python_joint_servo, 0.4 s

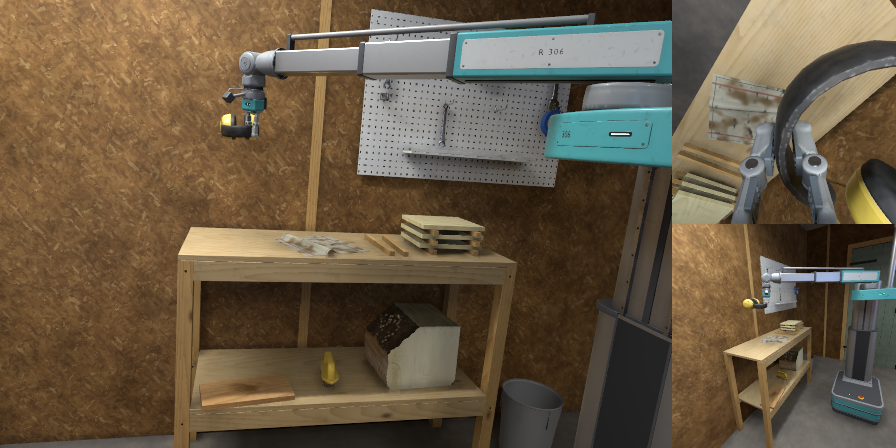R joints 45 208 252 -5 -86 -86, 711 -685 1248, -1 -10 -99, 66 -75 7, 10. Torso joints 942. Camera 760 760 1242, -22 -96 -17, -97 21 8
arm.servo_j([0.787, 0.208, 0.252, -0.080, -1.509, -1.500])
arm.gripper.move(0.010)
torso.move(0.942)

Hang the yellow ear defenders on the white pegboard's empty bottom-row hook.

arm.servo_j([0.800, 0.193, 0.236, -0.190, -1.416, -1.224])
arm.gripper.move(0.000)
